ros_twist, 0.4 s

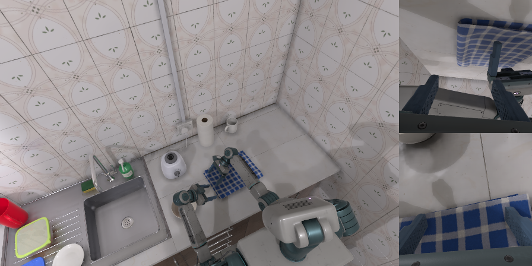R 647 -2 894, -13 67 -73, 99 0 -17, 103. L 522 70 995, 7 -83 -56, 100 9 -1, 70. Camera -10 277 2236, 60 -20 -77, -41 -91 -8

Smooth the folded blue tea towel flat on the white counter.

right_twist: {linear: {x: 0.032, y: 0.034, z: 0.003}, angular: {x: 0.00, y: -0.02, z: 0.00}}
right_gripper: {position: 0.103}
left_twist: {linear: {x: 0.000, y: 0.000, z: 0.000}, angular: {x: 0.00, y: 0.00, z: 0.00}}
left_gripper: {position: 0.070}
